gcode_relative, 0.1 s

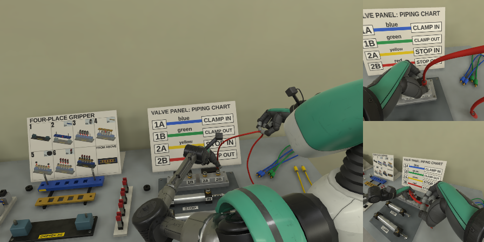R 488 -103 1156, 6 66 -74, 100 -9 1, 0, tips 17 36 107, 19 52 108, 7 44 66, -10 42 58, -21 41 53. L 613 4 970, -4 -57 -82, -100 8 -1, 2, tips 15 -34 124, 16 -58 126, 6 -45 63, -10 -43 57, -22 -42 51. Base. Camera -272 415 1673, 85 -26 -45, -32 -95 -6

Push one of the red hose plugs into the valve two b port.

T2 G91 G1 X0.3 Y0.2 Z-1.2 A0.0 B0.0 C0.0 S0.0
